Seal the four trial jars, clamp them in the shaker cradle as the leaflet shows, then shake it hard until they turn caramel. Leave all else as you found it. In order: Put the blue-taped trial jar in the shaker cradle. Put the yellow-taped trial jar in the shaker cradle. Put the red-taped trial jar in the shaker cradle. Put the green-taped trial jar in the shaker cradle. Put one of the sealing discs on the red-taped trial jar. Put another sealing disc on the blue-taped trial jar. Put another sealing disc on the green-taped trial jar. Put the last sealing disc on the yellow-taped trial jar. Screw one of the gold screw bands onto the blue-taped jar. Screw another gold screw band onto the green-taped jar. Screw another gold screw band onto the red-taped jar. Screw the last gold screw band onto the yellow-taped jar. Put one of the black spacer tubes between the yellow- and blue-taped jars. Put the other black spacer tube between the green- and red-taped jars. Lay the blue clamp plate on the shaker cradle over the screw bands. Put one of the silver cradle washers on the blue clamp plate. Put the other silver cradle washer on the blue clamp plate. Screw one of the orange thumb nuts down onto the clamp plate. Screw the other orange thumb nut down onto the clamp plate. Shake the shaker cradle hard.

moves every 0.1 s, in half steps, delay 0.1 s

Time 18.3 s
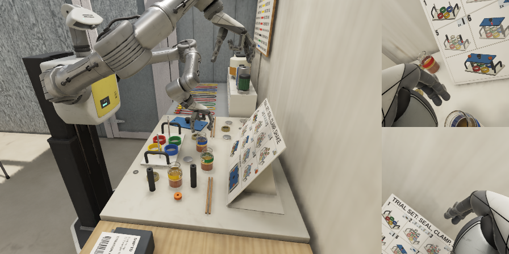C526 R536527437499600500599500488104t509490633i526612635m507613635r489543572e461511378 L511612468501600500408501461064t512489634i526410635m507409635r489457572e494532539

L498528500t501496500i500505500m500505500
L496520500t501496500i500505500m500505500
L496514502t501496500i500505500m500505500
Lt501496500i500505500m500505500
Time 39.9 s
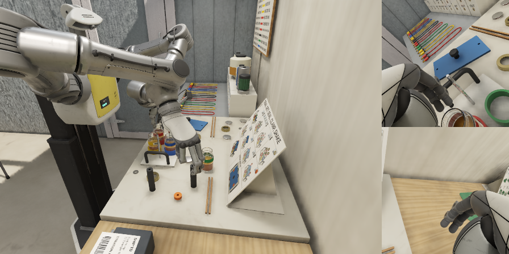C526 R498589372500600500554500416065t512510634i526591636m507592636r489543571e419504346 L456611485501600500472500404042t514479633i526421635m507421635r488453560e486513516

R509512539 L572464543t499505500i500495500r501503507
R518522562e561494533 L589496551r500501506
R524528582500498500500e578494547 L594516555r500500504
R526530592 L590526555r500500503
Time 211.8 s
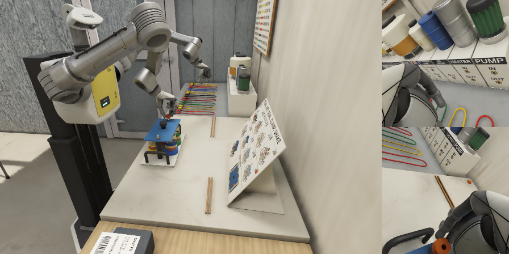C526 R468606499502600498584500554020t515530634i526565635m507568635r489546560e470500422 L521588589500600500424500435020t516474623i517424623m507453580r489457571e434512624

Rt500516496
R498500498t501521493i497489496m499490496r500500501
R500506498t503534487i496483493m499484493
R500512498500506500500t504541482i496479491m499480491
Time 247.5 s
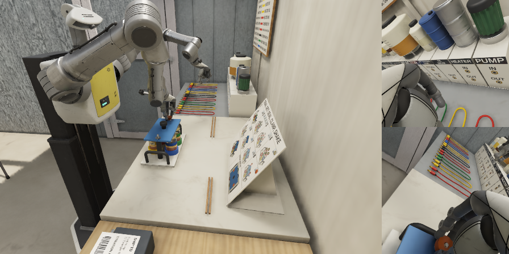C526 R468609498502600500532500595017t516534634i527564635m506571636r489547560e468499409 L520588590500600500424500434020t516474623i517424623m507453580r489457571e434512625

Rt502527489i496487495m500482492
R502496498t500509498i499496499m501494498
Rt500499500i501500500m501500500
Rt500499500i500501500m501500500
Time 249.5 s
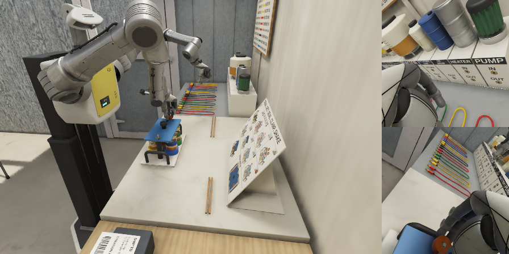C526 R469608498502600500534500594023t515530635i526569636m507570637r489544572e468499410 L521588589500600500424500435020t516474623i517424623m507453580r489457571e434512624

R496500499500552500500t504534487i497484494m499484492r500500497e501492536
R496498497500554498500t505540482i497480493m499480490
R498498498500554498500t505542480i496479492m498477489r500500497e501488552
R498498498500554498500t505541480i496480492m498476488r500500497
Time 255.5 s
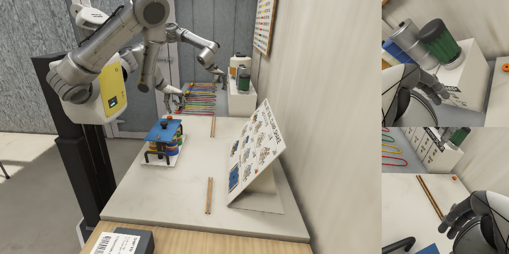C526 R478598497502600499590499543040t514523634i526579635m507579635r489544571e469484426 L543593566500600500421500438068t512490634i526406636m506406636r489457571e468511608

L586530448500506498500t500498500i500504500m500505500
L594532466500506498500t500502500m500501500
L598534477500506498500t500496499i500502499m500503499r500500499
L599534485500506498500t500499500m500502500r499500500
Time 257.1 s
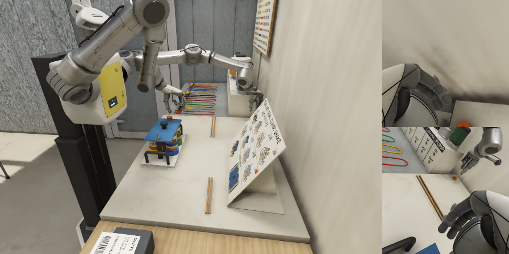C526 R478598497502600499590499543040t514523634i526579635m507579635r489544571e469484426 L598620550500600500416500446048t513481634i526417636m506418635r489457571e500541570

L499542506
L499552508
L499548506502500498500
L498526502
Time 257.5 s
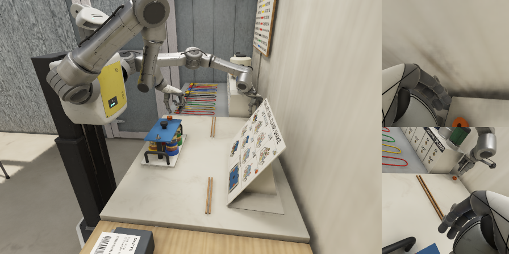C526 R478598497502600499590499543040t514523634i526579635m507579635r489544571e469484426 L599628551500600500416500446048t513481634i526417636m506418635r489457571e500546569

L496506499
hold
hold
hold
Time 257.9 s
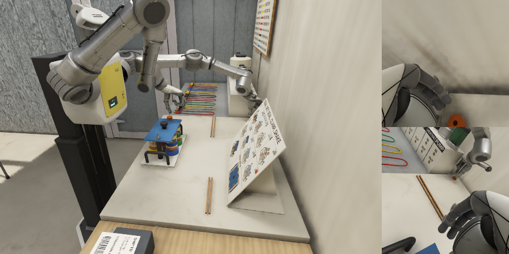C526 R478598497502600499590499543040t514523634i526579635m507579635r489544571e469484426 L599631552501600500416501446048t513481634i526417636m506418635r489457571e501548568

hold
hold
hold
R498494484500478500500
R500488470500454500500
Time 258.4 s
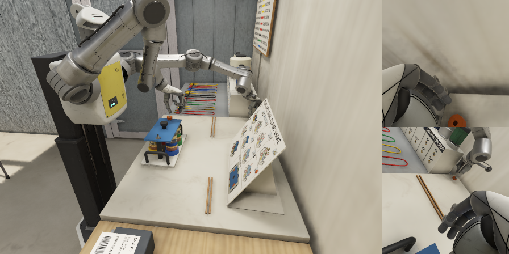C526 R478598497502600499590499543040t514523634i526579635m507579635r489544571e469484426 L599631552501600500416501446048t513481634i526417636m506418635r489457571e501548568

R502486451500432500500e494514374
R500488441498418502500
R498490438498408502500
R496492440500406502500 L496496501
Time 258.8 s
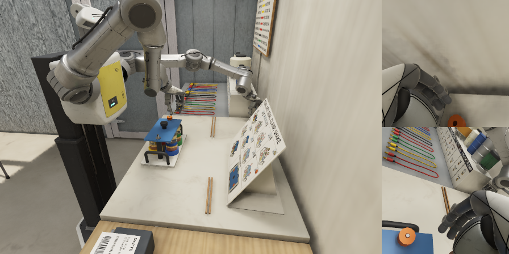C526 R479596487502600498557500582040t514523634i526579635m507579635r489544571e468486404 L599631551501600501416501446048t513481634i526417636m506418635r489457571e501548568

R496492438500406502500
R498492436498406502500
R500494436498406502500e492504483
R500496437497406504500e508512497
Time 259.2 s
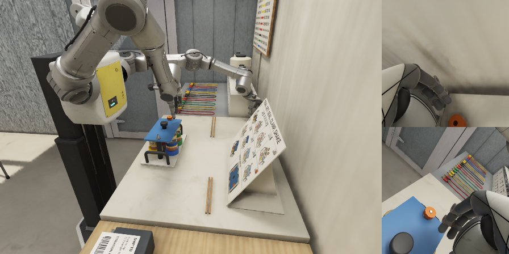C526 R478595475503600499493501600040t514523634i526579635m507579635r489544571e462487388 L599631552501600500416501446048t513481634i526417636m506418635r489457571e501548568

R498496438497404504500e520528497
R496494438496404502500e527544490
R498496438496406502500e530542498
R500496436496406502500e529526518
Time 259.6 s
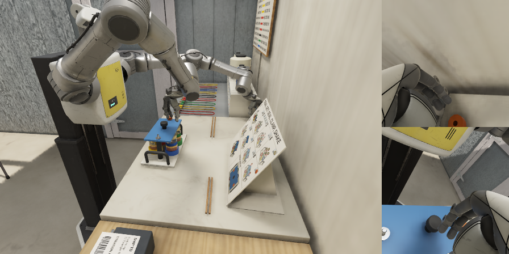C526 R478594462503600501432502573040t514523634i526579635m507579635r489544571e463492385 L599631552501600500416501446048t513481634i526417636m506418635r489457571e501548568

R498496438496406502500
R498496440494406501500
R500494439494404501500
R500494439494404501500e515496536
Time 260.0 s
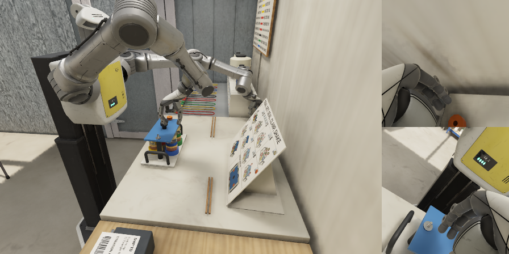C526 R478593449502600501401502515040t514523634i526579635m507579635r489544571e467495388 L599631552501600500416501446048t513481634i526417636m506418635r489457571e501548569

R500494439496406502500e508490531
R498494438496406501500e501486524
R496496438496404501500e496484515
R496496438496404501500e491482505
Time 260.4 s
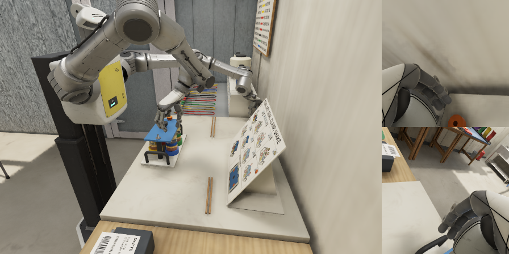C526 R478593436502600501414502449040t514523634i526579635m507579635r489544571e468493392 L599631552501600500416501446048t513481634i526417636m506418635r489457571e501548568

R496496440496406501500e486482498
R498496440496406499500e478480487
R498496440496404499500e471480476
R498496440496404501500e463480464
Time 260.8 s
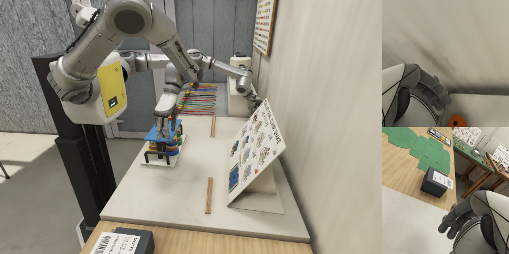C526 R479593424501600501465501406040t514523634i526579635m507579635r489544571e464489390 L599631552501600500416501446048t513481634i526417636m506418635r489457571e501548568

R498496440496406501500e453482450
R498496436498410498500e439488433
R498496426498426498500
R499494413498446498500e411520391
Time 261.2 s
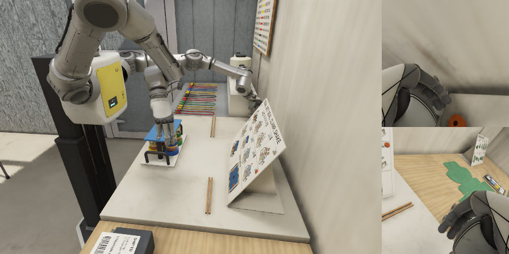C526 R479592413500600501522501403040t514523634i526579635m507579635r489544571e453485378 L599631552501600500416501446048t513481634i526417636m506418635r489457571e501548568

R498494395498470500500e397542376
R497494383e385564374
R498492377e379572389
R500492377e379572411
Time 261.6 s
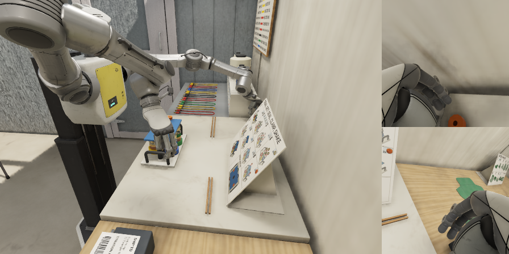C526 R479591389499600501546501411040t514523634i526579635m507578635r489544571e431492354 L599631551501600501416501446048t513481634i526417636m506418635r489457571e501548568

R496494379
R495494382
R495494382
R498494379
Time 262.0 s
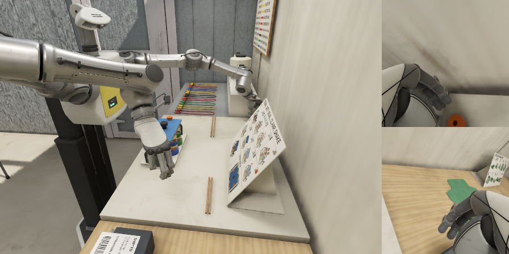C526 R479590364499600500546501411040t514523634i526579635m507578635r489544571e405506338 L599631551501600501416501446048t513481634i526417636m506418635r489457571e501548568

R500494379
R500492379
R498492379
R497492385
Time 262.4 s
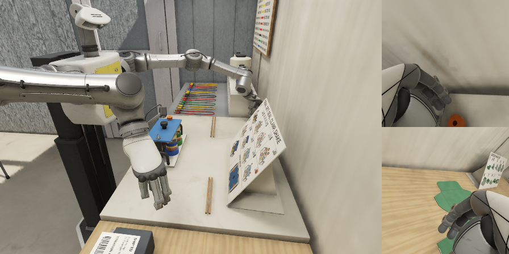C526 R480589339499600501546501411040t514523634i526579635m507578635r489544571e388515334 L599631551501600501416501446048t513481634i526417636m506418635r489457571e501548568

R500494407
R501496431
R501496464
R498496488
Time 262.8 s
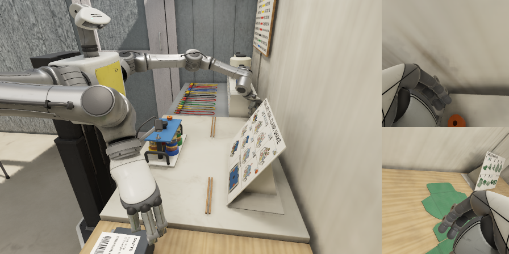C526 R480589321499600500546501411040t514523634i526579635m507579635r489544571e382519334 L599631551501600501416501446048t513481634i526417636m506418635r489457571e501548568

hold
R498496502500500500500
R498496502
hold
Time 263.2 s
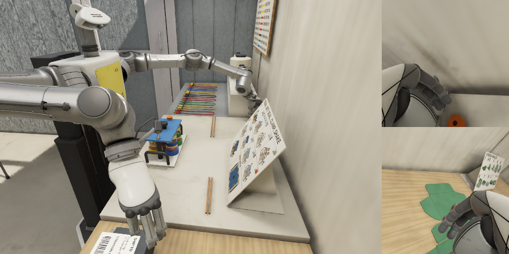C526 R480589320499600500546501411040t514523634i526579635m507578635r489544571e382519334 L599631551501600501416501446048t513481634i526417636m506418635r489457571e501548568

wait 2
R499496506
hold
R499496506
hold
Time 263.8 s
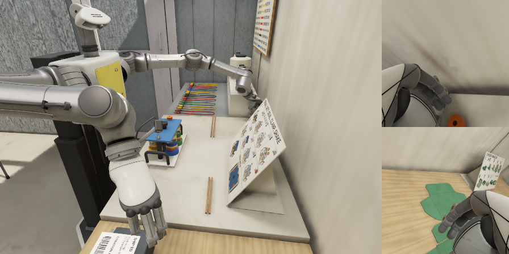C526 R480589320500600500546501411040t514523634i526579635m507578635r489544571e382519334 L599631551501600501416501446048t513481634i526417636m506418635r489457571e501548568

hold
hold
L496510502t500497500i500504500m500503500
L496524501t500495500i500503500m500502500r500500499
L496530501t501483497i499508498m500507498r500500497
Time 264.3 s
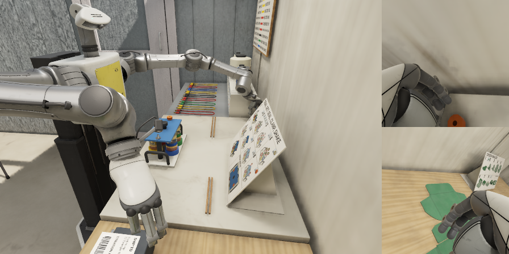C526 R480589321499600500546501411040t514523634i526579635m507578635r489544571e382519334 L599631551501600501416501446048t513481634i526417636m506418635r489457571e501549568

L496528502t500499500i500501500m501501500r499500500
L496520502r500500501
L496512502m500498501
hold
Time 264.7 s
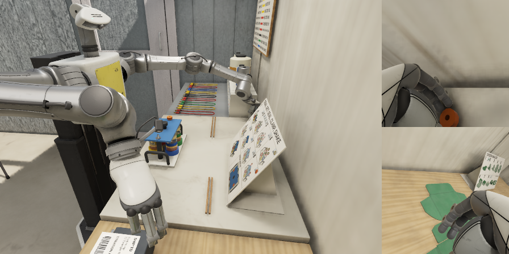C526 R480589321499600500546501411040t514523634i526579635m507578635r489544571e382519334 L599638551501600501416501446037t514475634i525422635m507422635r489457571e501553567

hold
L498500500
hold
hold
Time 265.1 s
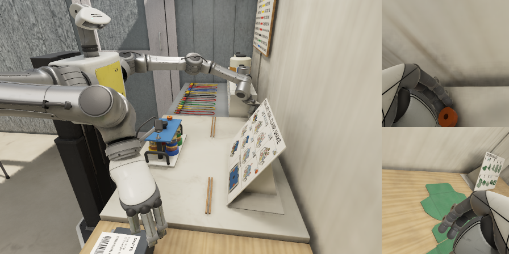C526 R480589321499600500546501411040t514523634i526579635m507578635r489544571e382519334 L599638551501600501416501446041t514478634i526421636m507421635r489457571e501553566

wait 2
L497498504
hold
L497498504
hold
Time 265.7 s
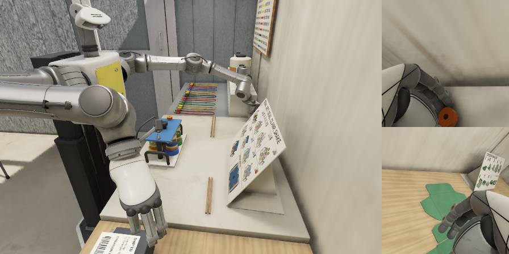C526 R480589321499600500546501411040t514523634i526579635m507578635r489544571e382519334 L599639552501600501416501446041t514478634i526421636m507421635r489457571e501553566

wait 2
Lt501497500i500504500m500503500
Lt501493500i500507500m500507500
Lt502490500i500510500m500510500
Lt502489500i500511500m500511500
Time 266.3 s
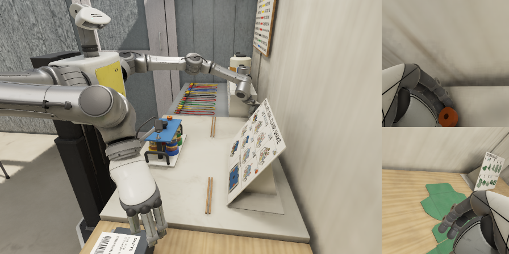C526 R480589321499600500546501411040t514523634i526579635m507578635r489544571e382519334 L599639552501600501416501446032t515474634i526426636m507426635r489457571e501553567

Lt501491500i500506500m500505500
Lt500499499i500502499m500501499
Lt500492497i499504498m500503498r500500498
Lt501486495i498507497m500506497r500500497
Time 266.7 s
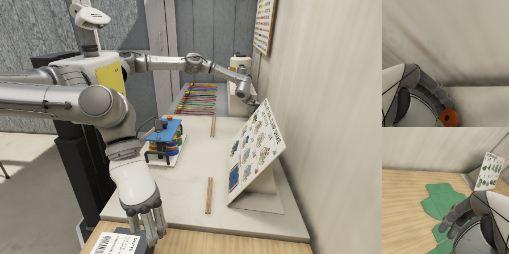C526 R480589321499600500546501411040t514523634i526579635m507578635r489544571e382519334 L599638552501600501416501446024t515470634i526431636m507430635r489457571e501553567

Lt501483495i498508497m500507497r500500497
Lt501484495i499509497m500508497r500500497
Lt501484496r500500497
Lt501485496r500500497
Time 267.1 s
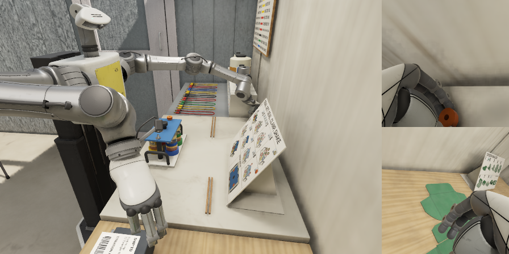C526 R480589321499600500546501411040t514523634i526579635m507578635r489544571e382519334 L599639552501600501416501446021t515469633i526431635m507431635r489456567e501553567

L498494502t501485496r500500497
L496486502t501484496i498509498r500499497
L494474501t501484496r500499497
L489462495t501490498i499506499m500504499r500499497
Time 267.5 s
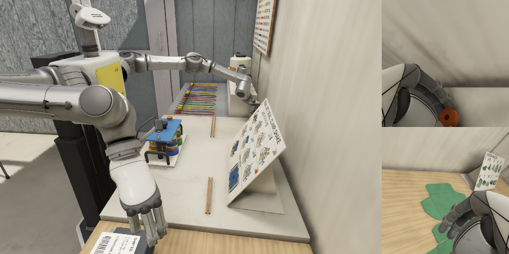C526 R480589321499600500546501411040t514523634i526579635m507578635r489544571e382519334 L599638552501600501416501446021t515469634i526431635m507431635r489456564e501553567

L474444485498498500500t501490497r500499498
L449424476498494500500t501488497i499507498m500505498
L430412471500492500500t501487497m499506498r500498499e486410530
L421410468500490502500t501486496i498509497m499507497
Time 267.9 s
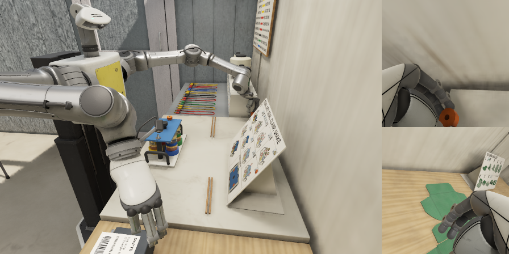C526 R480589321499600500546501411040t514523634i526579635m507578635r489544571e382519334 L592625548502600500417502444022t515469634i526431636m507431635r489455561e499542572

L421416464501488504500t501484495
L418424462501482504500t501484495
L415436453501472504500t501484496
L410446441501460504500t501485496
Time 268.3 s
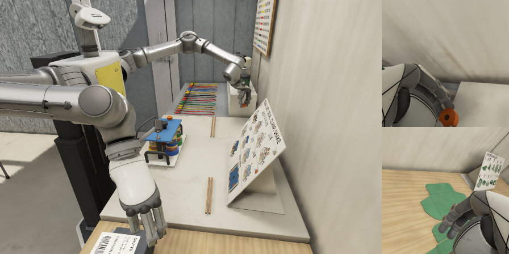C526 R480589321499600500546501411040t514523634i526579635m507578635r489544571e382519334 L575608540503600500424502435021t515468634i526431635m506432635r489453560e495524578

L408456431500450502500t501485496
L408466427500442502500t501484495
L412472427501438504500t501484495
L414476428501436504500t501484495m500506498
